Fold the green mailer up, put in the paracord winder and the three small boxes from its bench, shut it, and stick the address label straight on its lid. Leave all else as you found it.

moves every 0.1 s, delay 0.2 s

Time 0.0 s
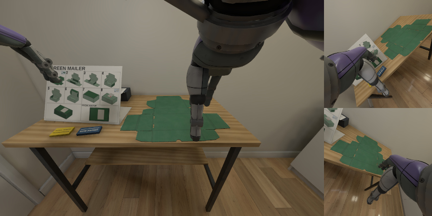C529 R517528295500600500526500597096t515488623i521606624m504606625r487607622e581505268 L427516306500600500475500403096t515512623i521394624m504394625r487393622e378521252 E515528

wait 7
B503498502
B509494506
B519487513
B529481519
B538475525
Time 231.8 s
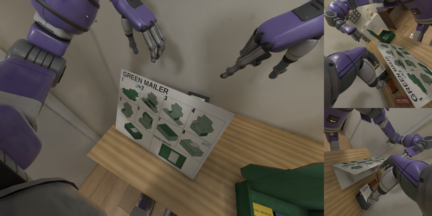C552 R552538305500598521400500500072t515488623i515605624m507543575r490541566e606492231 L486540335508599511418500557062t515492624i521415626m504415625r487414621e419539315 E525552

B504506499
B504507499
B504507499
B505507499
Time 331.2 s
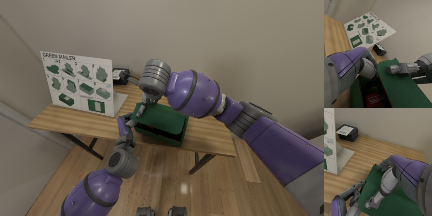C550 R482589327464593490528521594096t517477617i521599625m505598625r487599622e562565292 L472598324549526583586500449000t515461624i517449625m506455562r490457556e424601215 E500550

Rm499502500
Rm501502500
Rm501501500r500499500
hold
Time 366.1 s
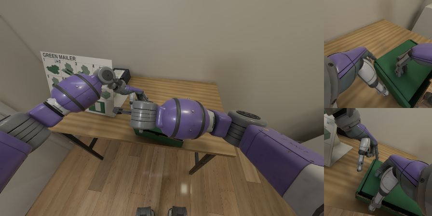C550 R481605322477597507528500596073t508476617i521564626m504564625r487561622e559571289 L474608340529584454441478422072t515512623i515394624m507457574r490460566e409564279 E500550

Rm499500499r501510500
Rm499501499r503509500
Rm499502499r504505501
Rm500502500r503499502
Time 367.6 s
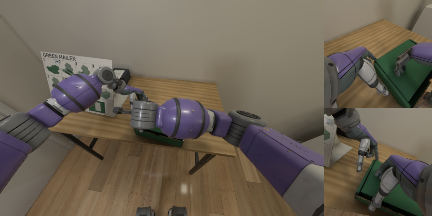C550 R481605322478597507528499596072t508476617i521564626m503563625r489563622e559571290 L474608340529584454441478422072t515512623i515394624m507457574r490460566e409564280 E500550

hold
Rm501501500
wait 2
R500505498m499500500
R500504498
R500502498
R500500499499500501500
R500498499
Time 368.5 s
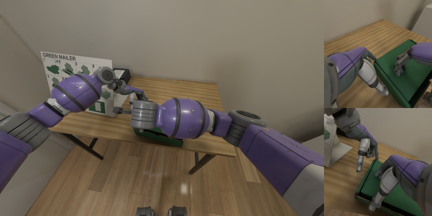C550 R481605322478597507528499596072t508476617i521564626m504564625r489563623e559571290 L474608340529584454441478422072t515512623i515394624m507457574r490460566e409564279 E500550

R500495500r499498500
R500493500r500498500
R500493500
R500495500r500499500
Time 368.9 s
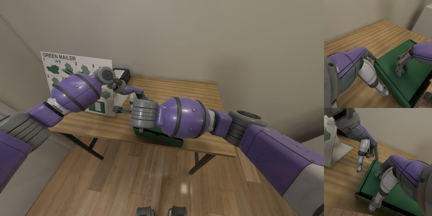C550 R481603322477597506528500596072t508476617i521564626m504564625r489562623e559571290 L474608340529584454441478422072t515512623i515394624m507457574r490460566e409564279 E500550

hold
hold
hold
hold
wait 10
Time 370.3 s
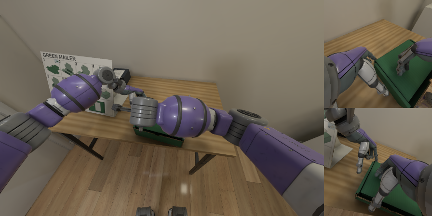C550 R481602322477597506528500596072t508476617i521564626m504564625r489560623e559570290 L474608340529584454441478422072t515512623i515394624m507457574r490460566e409564279 E500550

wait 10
R501492500t507509505i500511500m500512500r499511500e501494504 L499490503t501491502i500507502
R502485500t507515507i500513500m500513500r499517499 L498481506t501486502i500513502
R503481500t506518506 L498475509t500483501i500516501
R504483499t502515503 L497476507500499499500t500487500i500512500
R505485501501498500500 L493472499504496499500t500488500i500510500
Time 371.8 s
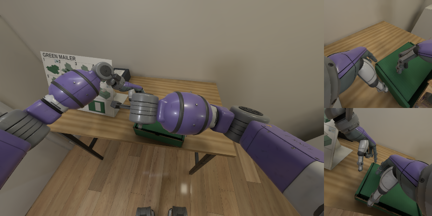C550 R482597322477597506528500596073t514487623i521574626m504575625r488573622e559568291 L473603342529584454441478422056t516502624i515405626m507457574r490460566e409562280 E500550

R507488502503497500500t500509500 L488468490508493499500t500487500i500512500
R508489502504497500500t500512500 L486465484510491498500t500487500i500511500
R507489502504497499500t500512500 L487466483510490498500t499500500i500503500e467487473
R508489503504497499500t500512500 L488466484511490498500t501490499i501510499m500500499r500500499
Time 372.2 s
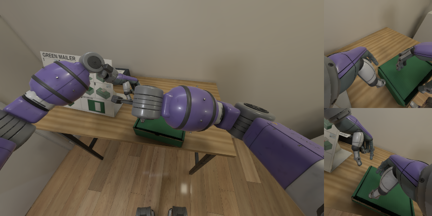C550 R484592322477597508526498597060t515502625i521576626m504577625r488577622e561566292 L470590341533587462447484417031t515485624i515420626m507457574r490460566e403558278 E500550

R508489503504496500500t500504500i500498499m500499500 L488466484511491498500t500501500i500503500m500499500r500500501
R508490503504496500500t501514498i499491498m500496499 L488467484510491497500t500497500i500503500r500500501
R508489503504497500500t500501500i500501500m501500500e512491501 L486466484510491497500t501489498i501513498m500500499r500500499
R506491502503497499500t499500500m500502500 L480469486509491498500t500499500i499500500m500500501r500500499
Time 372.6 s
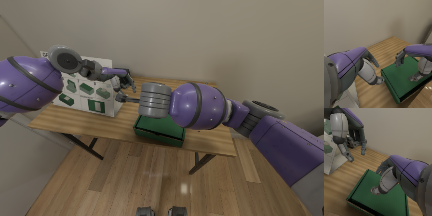C550 R487587323477596513521492597047t515514625i521575625m504576625r488577622e566564292 L465576335539590482459500409022t515480624i516428625m507456574r490460566e391553267 E500550

R505493502502498500500 L475473488508492499500i499497500r500500501
R504493503502498500500i500502500m500501500 L471474489508492499500r500500501
R504492503503498500500 L470474488509492498500
R503493502 L470474488509492498500
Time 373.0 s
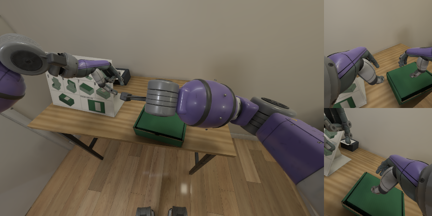C550 R490583325476596516517488598045t515516624i521577625m504577625r488577622e570561293 L457564330543590499471513405020t515478624i515429625m507456574r490460566e382545254 E500550

R503493502502498500500 L471474489508493498500
R503493503502498500500 L472475489508493498500
R504493503502498500500 L471475489508492498500
R503493502502498500500 L471475489509492499500
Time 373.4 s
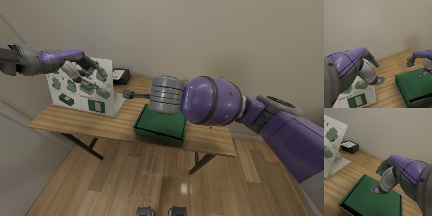C550 R491580326476595519514485598046t515516624i521577625m504577625r488577622e572560293 L444553326544588516482526405022t515479624i515428625m507456575r490460566e375533238 E500550

R503493502503498500500 L470475489509492499500e504465457
R503493502 L471475488509493498500
R504494503502499499500 L473476489508493498500
L482485493505495499500
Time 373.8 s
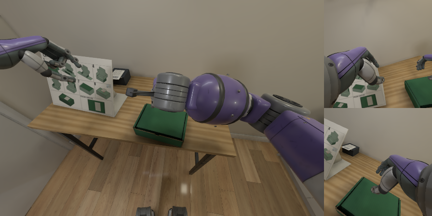C550 R492577327476595521512481598046t515516624i521577625m504577625r488577622e574558293 L432542321543584532493538408022t515479624i515428625m507456575r490460566e375517220 E500550

hold
hold
hold
hold
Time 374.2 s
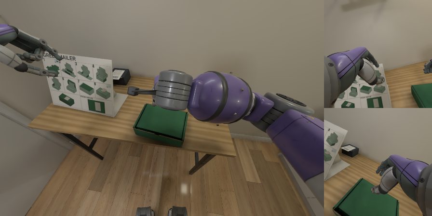C550 R493576328476595522511480597046t515516624i521577625m504577625r488577622e575557293 L426537319542581539499544410022t515479624i515428625m507456575r490460566e377511209 E500550

hold
hold
R499500499
hold
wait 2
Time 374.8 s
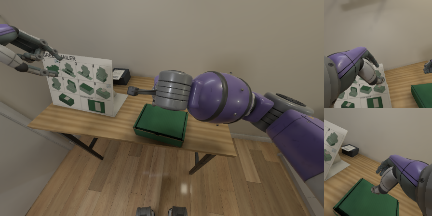C550 R493576327476595522511480597046t515516624i521577625m504577625r488577622e575557293 L426537319542582539499544410022t515479624i515428625m507456575r490460566e377511209 E500550

hold
R501500500500499499500
R501501500500497498500
R501502499501495496500
R502503499501493494500e503500499
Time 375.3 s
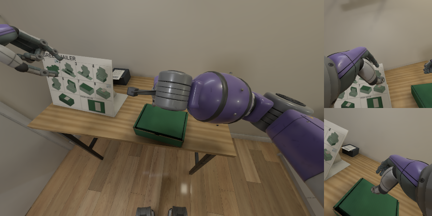C550 R493576327477595522510480597046t515516624i521577625m504577625r488577622e575557293 L426537319542582539499544410022t515479624i515428625m507456575r490460566e377511209 E500550

R502504499501491491500
R503505499501488489500e504502498
R504505498502486488500e504503497
R505507498502485486500e505503496
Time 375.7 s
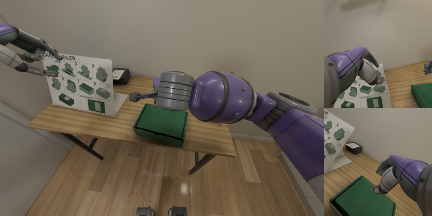C550 R494577327484596521496478597046t515516624i521577625m504577625r488577622e576556292 L426537319542582539499544410022t515479624i515428625m507456575r490460566e377511209 E500550

R505507498503483485500e505501497
R505507499504481483500e506501496
R506508499504479482500e507503496
R507506500505478481500e507502496
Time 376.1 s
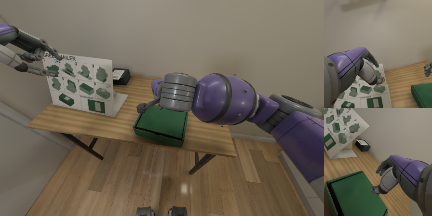C550 R497580326499597523470478593046t515516624i521577625m504577625r488577622e578557291 L426537319542582539499544410022t515479624i515428625m507456575r490460566e377511209 E500550

R508508500505476479500e508503495
R508506500506475478500e508501495
R508506501507474478500e508502495
R508506502508472477500e509502494
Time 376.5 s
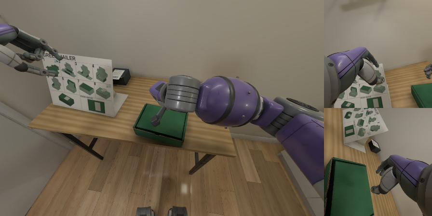C550 R500583326518593533436485576046t515516624i521577625m504577625r488577622e581558290 L426537319542582539499544410022t515479624i515428625m507456575r490460566e377511209 E500550

R508505503509472477500e509502494
R508504504510471476500e509502494
R507504504511470476500e509503494
R506502505512470476500e510501494
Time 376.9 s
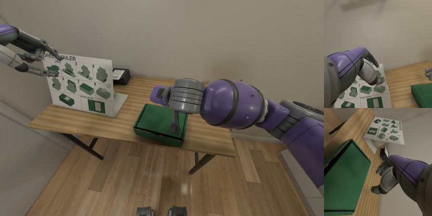C550 R504585328529579553410504544046t515516624i521577625m504577625r488577622e584559287 L426537319542582539499544410022t515479624i515428625m507456575r490460566e377511209 E500550

R505502505513470477500e509501493
R503501505513470477500e509501493
R502500505513470477500e509501493
R501499505515470477500e509501494
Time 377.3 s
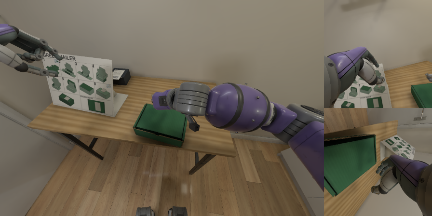C550 R506585331524558578405532506046t515516624i521577625m504577625r488577622e588560285 L426537319542582539499544410022t515479624i515428625m507456575r490460566e377511209 E500550

R500499505515471479500e509501493
R499499503515472480500e508502493
R498497503516473480500e508501493
R497499501516473481500e508501494
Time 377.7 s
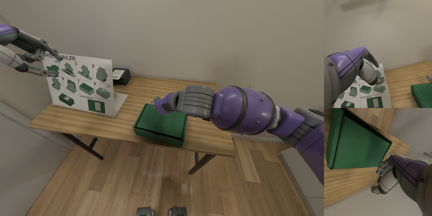C550 R505584334502535593423561479046t515516624i521577625m504577625r488577622e592560282 L426537319542582539499544410022t515479624i515428625m507456575r490460566e377511210 E500550

R496497501516474482500e508500494
R496498500516476483500e507500494
R496497499515478485500e506500494
R496498498515479486500e506500494
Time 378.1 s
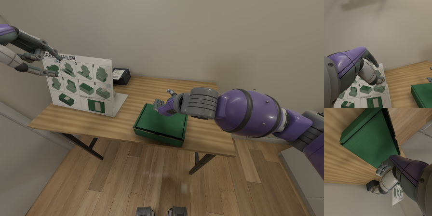C550 R503582334473517595453584472046t515516624i521577625m504577625r488577622e595560279 L426537319542582539499544410022t515479624i515428625m507456575r490460566e377511209 E500550

R496498497514480486500e506500495
R496498497513482488500e505500496
R496499497512484489500e504500496
R497499497511486490500e504500496
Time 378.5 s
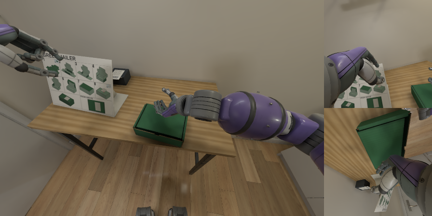C550 R500581333448506585478596480046t515516624i521577625m504577625r488577622e597560277 L426537319542582539499544410022t515479624i515428625m507456575r490460566e377511209 E500550

R497499497510488492500
R498499498508490494500e503500497
R498499498507492495500
R499500498505494496500
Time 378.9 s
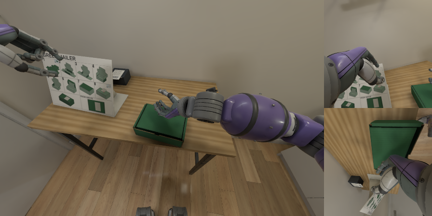C550 R498580331433501574494600493046t515516624i521577625m504577625r488577622e599560275 L426537319542582539499544410022t515479624i515428625m507456575r490460566e377511209 E500550

R499499499504495497500e501501498
R500499500502497498500
hold
R500500500
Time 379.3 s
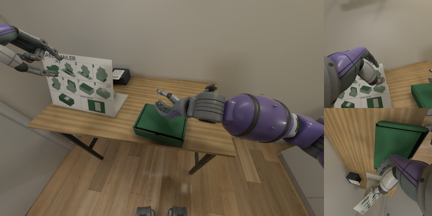C550 R498580330427500568499600500046t515516624i521577625m504577625r488577622e600560275 L426537319542582539499544410022t515479624i515428625m507456575r490460566e377511209 E500550

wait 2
B503501501
B511505503
B523512505
L499502503 B535518508
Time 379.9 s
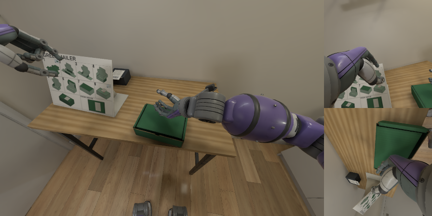C550 R497580330427500568500600500046t515516624i521577625m504577625r488577622e600560274 L426537319542582539499544410022t515479624i515428625m507456575r490460566e377511210 E500550

B546523510
B553526512
B558529513
B559530514
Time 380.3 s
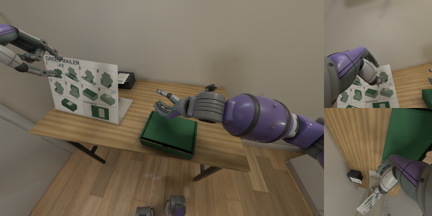C550 R498580330427500568500600500046t515516624i521577625m504577625r488577622e602560271 L426537319542582539499544410022t515479624i515428625m507456575r490460566e379511207 E500550

B556529513
B553527512
R500500499 B545523510
B535518508
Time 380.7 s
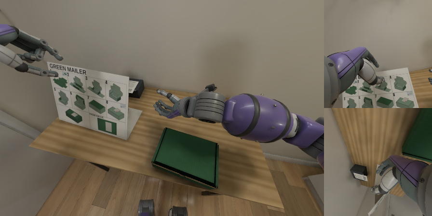C550 R498580330427500568500600500046t515516624i521577625m504577625r488577622e602560271 L426537319542582539499544410022t515479624i515428625m507456575r490460566e379511207 E500550

B525512506
B512506503
hold
hold
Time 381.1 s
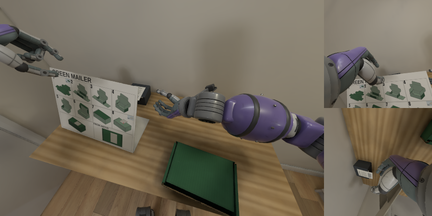C550 R498580330427500568500600499046t515516624i521577625m504577625r488577622e601560273 L427537319543582539499544410022t515479624i515428625m507456575r490460566e378511208 E500550

hold
hold
hold
hold
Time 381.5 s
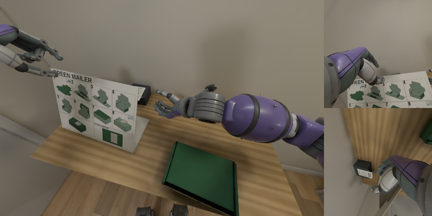C550 R497580330427500568500600500046t515516624i521577625m504577625r488577622e600560275 L426537319542582539499544410022t515479624i515428625m507456575r490460566e377511210 E500550

hold
R493510505t500503500i500497500m500497500r500497500
R486520511t501509499i500495500m500498500
R482526513t500502500i500498500
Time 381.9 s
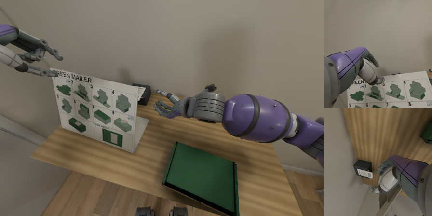C550 R497580330427500568500600500046t515516624i521577625m504577625r488577622e600560275 L426537319542582539499544410022t515479624i515428625m507456575r490460566e377511209 E500550

R483525513t500507499i500496499m500498499
R483525513t500498500i500501500m500499500
R483524513
R485522512
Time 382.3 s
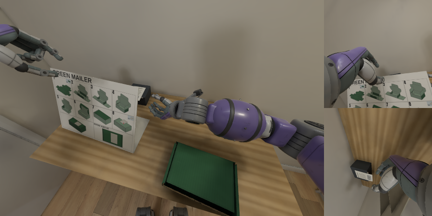C550 R490590336427500568500600500035t515523624i521572625m504574625r488575622e593566277 L426537319542582539499544410022t515479624i515428625m507456575r490460566e377511209 E500550

R487519511
R488517511
R489515511
R489516511
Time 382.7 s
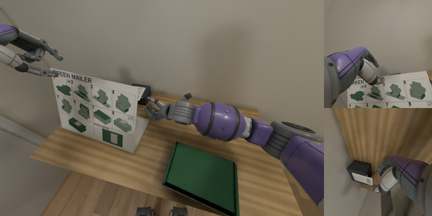C550 R484599341427500568500600500039t515520624i521574625m504574625r488574622e586571279 L426537319542582539499544410022t515479624i515428625m507456575r490460566e377511209 E500550

R490515510
R493509506
hold
hold
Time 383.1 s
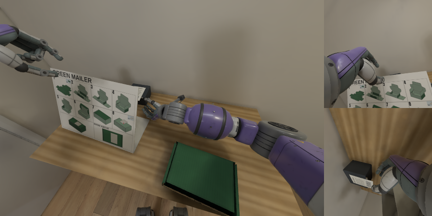C550 R480605345427500568500600500039t515520624i521574625m504574625r488574622e580573281 L426537319542582539499544410022t515479624i515428625m507456575r490460566e377511209 E500550

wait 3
Rt499496501i499505501m500496498r500499499
Rt500487502i498515502m500483488r500487494
Rt500476501i496524500m501471468r501470476
Rt500474498i495524497m502476459r502469457
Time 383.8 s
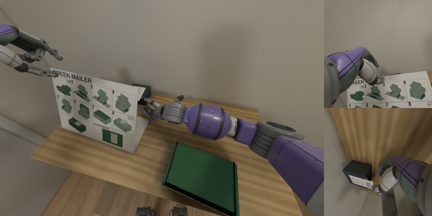C550 R479605345427500568500600500040t515519624i521575626m504573625r488574622e579573281 L426537319542582539499544410022t515479624i515428625m507456575r490460566e377511209 E500550

Rt500481497i496516497m502489466r499483456
Rr501495475
Rm500500493r502499491
Rr501500495
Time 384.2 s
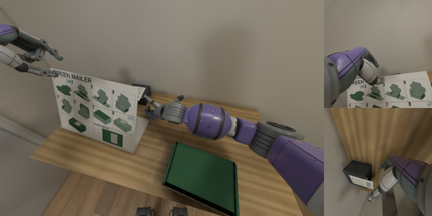C550 R479605345427500568500600500067t515491624i516604624m506543581r488540578e579573281 L426537319542582539499544410022t515479624i515428625m507456575r490460566e377511209 E500550

R499501501t500503501i500497501
R496502504500498500500t500508501i500492501
R492504506500497500500t500511501i500488501
R490504508500497500500t500512501i500490500
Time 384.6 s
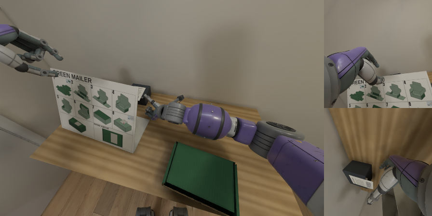C550 R479606346427500568500600500070t515488623i515604624m506544575r490540567e579573281 L426537319542582539499544410022t515479624i515428625m507456575r490460566e377511209 E500550

R489505507500496500500t500512500
R489505508500496500500t500512500i500493499
R490505508500496500500t500511500i500490500
R490505508500497500500t500511500i500489500
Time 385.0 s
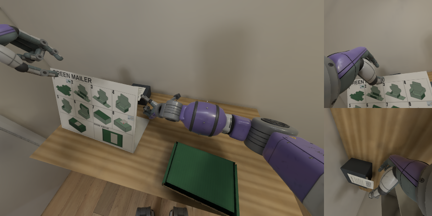C550 R475607348424500565500600500049t515503625i515590626m506544575r490540566e575572284 L426537319542582539499544410022t515479624i515428625m507456575r490460566e377511209 E500550

R491505508500497500500t500510500i500488500
R493503504t500509500i500490500
R498501502500499500500t500507500i500495500
Rt500502500i500497500
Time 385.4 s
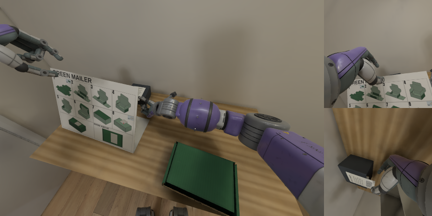C550 R471609351421500561500600500029t515517625i515577626m506543575r490540566e571570287 L426537319542582539499544410022t515479624i515428625m507456575r490460566e377511209 E500550

Rt500501499i500496499
R499500500t500501500i499498500
R496500503
R492500505i500501500
